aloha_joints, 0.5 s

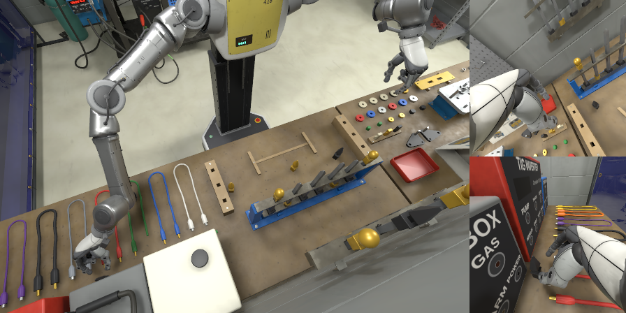R joints 50 72 -92 58 38 -39 159, 673 -800 874, 58 -11 -81, -19 -98 0, 24, tips 14 23 134, 16 79 136, 7 47 80, -11 43 71. L joints 102 98 -101 141 63 -58 75, 540 328 1147, 1 0 -100, -100 0 -1, 25, tips 14 -22 134, 16 -80 135, 7 -47 80, -11 -43 71. Torso joints 763. Base. Camera 879 -390 1727, -44 18 -88, 38 92 0
[1.777, 1.707, -1.767, 2.457, 1.095, -1.019, 1.301, 0.24, 0.014, -0.022, 0.134, 0.016, -0.080, 0.135, 0.007, -0.047, 0.080, -0.011, -0.043, 0.071, 0.870, 1.252, -1.608, 1.009, 0.660, -0.676, 2.775, 0.23, 0.014, 0.023, 0.134, 0.016, 0.079, 0.136, 0.007, 0.047, 0.080, -0.011, 0.043, 0.071, 0.763, 0.000, 0.000, 0.000]

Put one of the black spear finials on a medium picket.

[1.778, 1.708, -1.767, 2.458, 1.096, -1.019, 1.301, 0.24, 0.014, -0.022, 0.134, 0.016, -0.079, 0.135, 0.006, -0.047, 0.080, -0.011, -0.043, 0.071, 0.858, 1.111, -1.610, 0.781, 0.721, -0.606, 2.706, 0.12, 0.016, 0.030, 0.135, 0.016, 0.069, 0.136, 0.007, 0.047, 0.080, -0.011, 0.043, 0.071, 0.763, 0.000, 0.000, 0.000]
